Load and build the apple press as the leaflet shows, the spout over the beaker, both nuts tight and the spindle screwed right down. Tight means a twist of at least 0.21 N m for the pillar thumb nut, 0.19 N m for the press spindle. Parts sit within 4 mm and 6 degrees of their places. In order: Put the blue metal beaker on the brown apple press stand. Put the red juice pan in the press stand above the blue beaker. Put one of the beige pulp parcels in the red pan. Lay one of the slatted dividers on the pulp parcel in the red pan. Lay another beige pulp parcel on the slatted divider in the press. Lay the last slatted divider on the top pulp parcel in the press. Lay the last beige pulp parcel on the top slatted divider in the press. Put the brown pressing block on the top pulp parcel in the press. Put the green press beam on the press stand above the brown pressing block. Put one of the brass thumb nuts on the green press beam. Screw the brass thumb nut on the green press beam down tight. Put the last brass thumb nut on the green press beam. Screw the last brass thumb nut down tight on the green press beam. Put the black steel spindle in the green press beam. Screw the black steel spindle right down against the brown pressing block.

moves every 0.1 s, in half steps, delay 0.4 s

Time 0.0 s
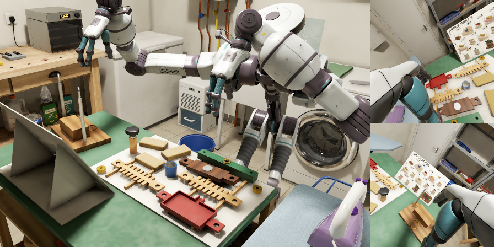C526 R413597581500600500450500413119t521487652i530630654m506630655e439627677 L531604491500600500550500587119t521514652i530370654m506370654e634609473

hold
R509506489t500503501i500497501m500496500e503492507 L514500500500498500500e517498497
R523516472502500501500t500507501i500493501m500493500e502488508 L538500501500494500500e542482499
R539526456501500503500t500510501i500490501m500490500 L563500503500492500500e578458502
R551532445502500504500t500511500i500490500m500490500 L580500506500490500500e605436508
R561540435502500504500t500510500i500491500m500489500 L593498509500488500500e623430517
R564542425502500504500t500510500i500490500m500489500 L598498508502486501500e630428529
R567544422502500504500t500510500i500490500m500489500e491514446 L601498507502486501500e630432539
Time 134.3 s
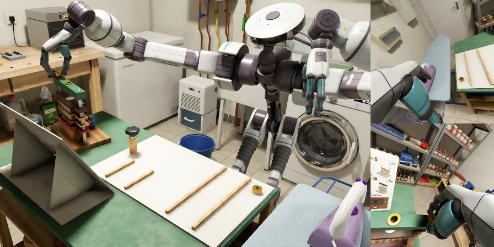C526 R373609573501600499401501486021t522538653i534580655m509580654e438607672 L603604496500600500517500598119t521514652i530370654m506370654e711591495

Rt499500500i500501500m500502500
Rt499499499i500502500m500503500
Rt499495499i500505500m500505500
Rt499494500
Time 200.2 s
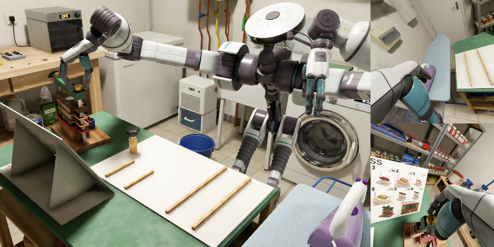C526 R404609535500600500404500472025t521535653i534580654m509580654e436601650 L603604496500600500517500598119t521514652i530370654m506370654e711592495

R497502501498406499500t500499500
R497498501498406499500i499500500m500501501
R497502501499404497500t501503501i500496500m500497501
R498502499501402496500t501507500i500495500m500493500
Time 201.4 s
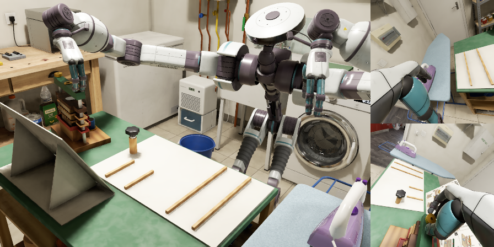C526 R403609535500600500543500410025t522535653i534582655m509579655e435606644 L603605496500600500517500598119t521514652i530370654m506370654e711591495

R503498499499592502500
R504498498499594502500t502511497i499493499m500495499
R504498498499598502500
R502498497502602501500
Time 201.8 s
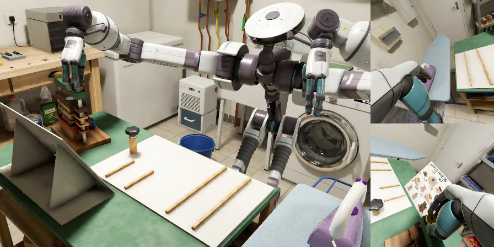C526 R403609535500600501470501405022t521537653i534580654m509579653e436605658 L603604497500600500517500598119t521514652i530370654m506370654e711591495

R503500495503606502500e501472426
R503500495503598502500t502508498i499496499m499497499
R502498497503558502500t501503500i500499500m500499500
R499500497503506502500t501500500i500501500m500501500
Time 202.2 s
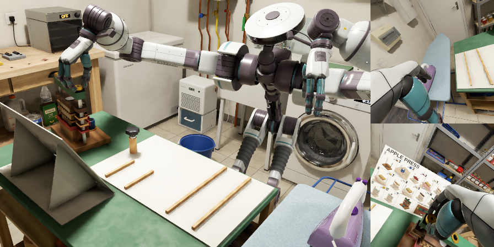C526 R404609535501600499420500440022t521537653i534580655m509578654e436604655 L603604497500600500517500598119t521514652i530370654m506370654e711591495

R500500500502450501500t501500500i500501500
R499500502500410500500t501500500i500502500m500501500e498516571
R498500503500396500500t500499500i500502500
R498498503498396499500t499497500i500504500m500503500
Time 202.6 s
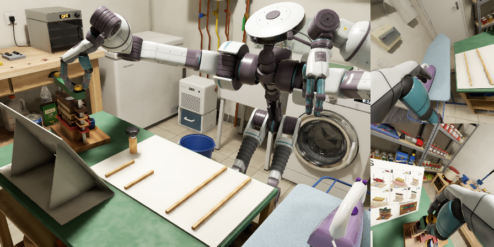C526 R404609535500600499400500500023t520536653i534580655m509579654e436600642 L603605496500600500517500598119t521514652i530370654m506370654e711591495

R497500501498400499500t500495500i500505500m500506500
R497500501498404499500t500496500m500506500e500516522
R497500501498404496500i500502500m500503500
R497500501498406496500
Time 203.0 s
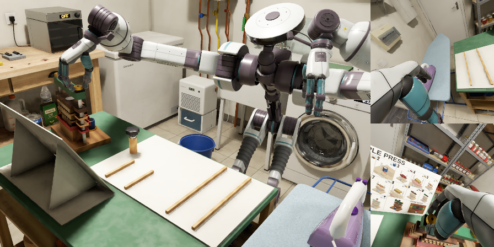C526 R404609535500600501415500448026t521534653i534582655m509580654e436603652 L603604497500600500517500598119t521514652i530370654m506370654e711592495

R497502501499406497500t501504500i500496500m500497500e499500458
R497502501499402497500t501505500i500494500m500493500
R499500497499412497500i500494500m500495500
R499502497499446497500t500504500i500494500m500495500
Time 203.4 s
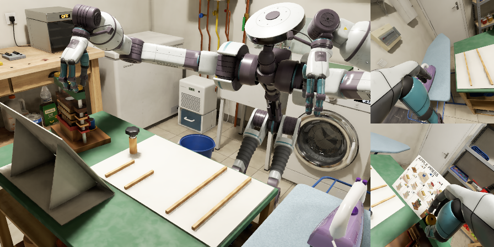C526 R404609535499600501480501402036t521530653i534586655m509586654e435607655 L603604497500600500517500598119t521514652i530370654m506370654e711591495

R500502500501490498500t500503500i500500499m500495500
R501500503503542499500t500503499i500498499m500499499e502496540
R503500502503580499500t501507498i499496499m500498499
R503498502500594500500t502512497i499493499m500497498
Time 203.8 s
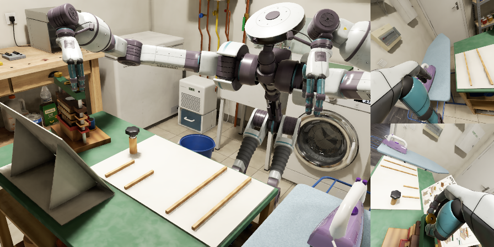C526 R403609535499600499539500408027t522534653i534582655m509581654e435607645 L603604497500600500517500598119t521514652i530370654m506370654e711591495

R502498501497594501500m500495498
R503500499497594501500t502511498i499493498m499494498
R503498499499594502500i499493498m499494498e503486517
R503498499499594502500
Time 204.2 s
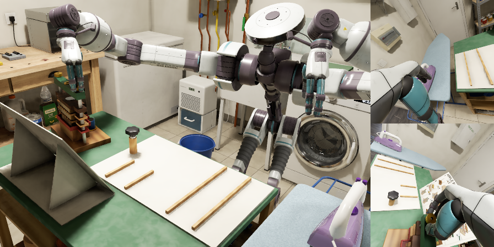C526 R404609535500600501508501400023t521536653i534580655m509579654e435606653 L603604497500600500517500598119t521514652i530370654m506370654e711591495

R502498497501596503500t502511497
R502500497501600503500
R502500497502606501500e501472433
R501498498502604501500t502509498i499495499m500496499
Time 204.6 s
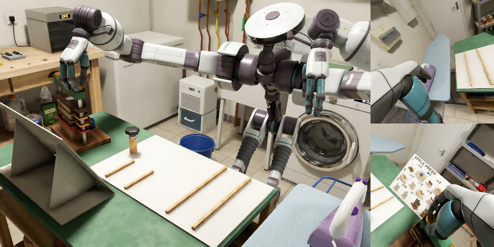C526 R404609535501600501449501414021t521537653i534579655m509578654e436606658 L603604497500600500517500598119t521514652i530370654m506370654e711591495

R501498498503568502500t501503499i500498499m500498499
Rt500499500i500501500m500500499
R500498500503502502500m500501500
R500498500502498501500t501500500i500501500
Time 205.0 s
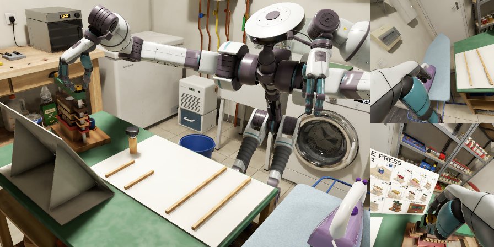C526 R404609535501600499404501471021t521537653i534579655m508578654e436602649 L603604497500600500517500598119t521514652i530370654m506370654e711591495

Rt501500500i500501500m500501500
Rt500498500i500503500m500503500
Rt500494500i500506500m500506500
R500502500500490500500m500506500
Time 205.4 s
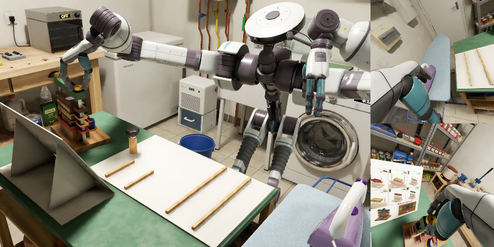C526 R404609535500600500400500500024t520534653i534580655m508579654e436599641 L603604497500600500517500598119t521514652i530370654m506370654e711591495

R499502502500450500500t501497500i499503500
R498502503500412500500t501500500e498518575
R498498506498396499500m501500500
R499498504497396498500
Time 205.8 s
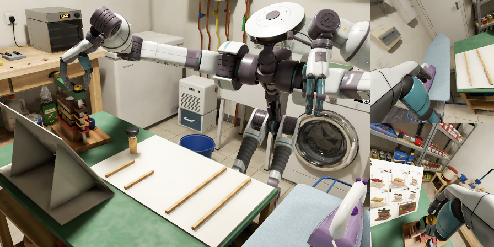C526 R404609535500600500400500499033t520531653i534584655m508584654e436600642 L603604496500600500517500598119t521514652i530370654m506370654e711591495

R497500501497400498500
R496500499497404498500e500514522
R496500499497406498500
R497498501497406498500
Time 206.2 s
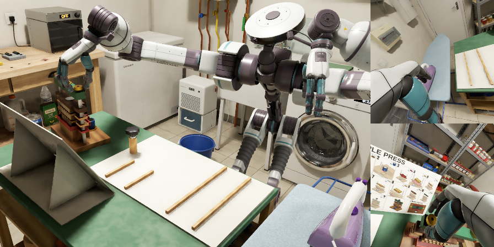C526 R404609535500600502420501440036t521530653i533586655m509586654e436604655 L603604497500600500517500598119t521514652i530370654m506370654e711591495

R497500501499404497500t500503500i500497500m500498500e497500457 Le500502500
R496500499499402497500t500506500i500494500m500494500
R498500496499414497500t500509500i500495500m500491500
R499502497501448498500t500504500i501500500m500496500
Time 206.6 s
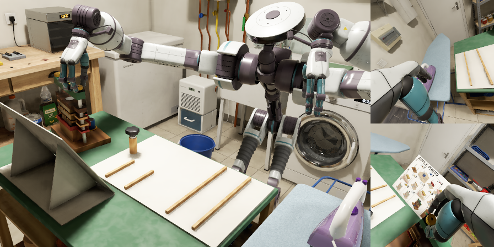C526 R404609535499600501471501404036t521530653i533586655m509586654e436606657 L603604496500600500517500598119t521514652i530370654m506370654e712591495

R500500500501490498500t500498500i500501500m500496500
R503500502501542498500t500503499i500497499m499500500
R503500502501580498500t501508498i499494499m499498499e500500568
R502498504500594500500t501512497i499493498m499497498
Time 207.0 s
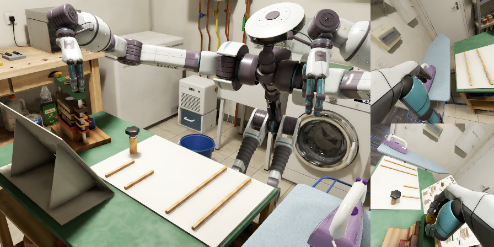C526 R403609535499600499539500408026t521535653i533582655m509581654e435606645 L603604497500600500517500598119t521514652i530370654m506370654e711591495

R504498501499594502500t502511497m500496498
R503500499499594502500t502510498i499493499m500494498
R502500497499594502500e503488517
R504500498499594502500i499494499
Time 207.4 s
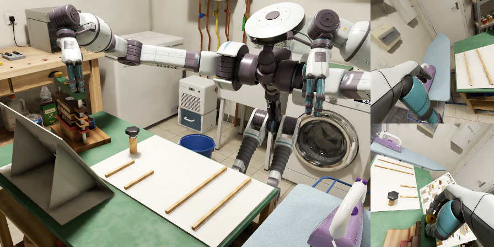C526 R403609535500600501517501401024t521535653i534580654m509579654e435606650 L603604497500600500517500598119t521514652i530370654m506370654e711591495

R504500498499596502500t503511497m500496498
R502500497501600503500e500480454
R502500497501606503500
R502500497503604502500t502509498i499496499m500497499e503472416
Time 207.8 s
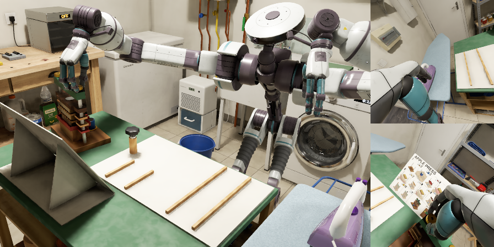C526 R404609535501600501449501414022t520536653i534579655m509578654e436605658 L603604497500600500517500598119t521514652i530370654m506370654e711591495

R501500496503568502500t501503500i500498500m500499500
R499498497503518502500t500499500i500501500m499500500
R500500500502460501500m500500499
R499500502502416501500t501500500m500501500e498516568
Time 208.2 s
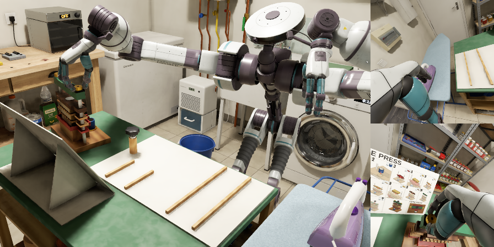C526 R404609535501600499402501481022t520537652i534579655m509578653e436600645 L603604497500600500517500598119t521514652i530370654m506370654e711591495

R498500503500398500500t500499500i500501500
R501500503498396499500t500498500i500503500m500503500
R500502500498398499500t500496500i500506500m500506500e501522549
R497500501497402498500i500505500m501506500
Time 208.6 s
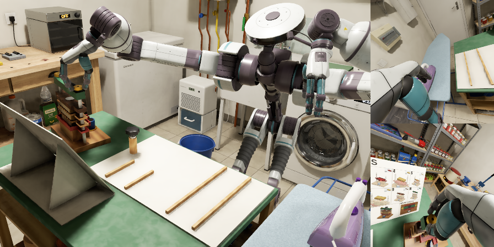C526 R404609535500600500401500487025t520535653i534580655m508580654e436600644 L603604496500600500517500598119t521514652i530370654m506370654e711591495

R497498501498406496500
R497500501498406496500
R496500499498404496500t501503500i500497500m500498500e498502463
R496500499499404497500t501505500i500494500m500494500
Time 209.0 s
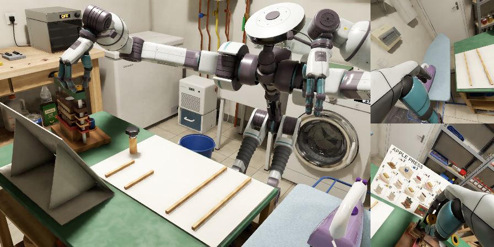C526 R404610535499600502437501422030t521532653i534583655m508583654e436604657 L603604497500600500517500598119t521514652i530370654m506370654e712591495

R498498499498408499500m500491501
R501500498499438497500t500504501i500494500m500496501
R501500498501480498500t500503500i500499500m500496500
R500500500503534499500t500502499i500499499m500499499e502496530
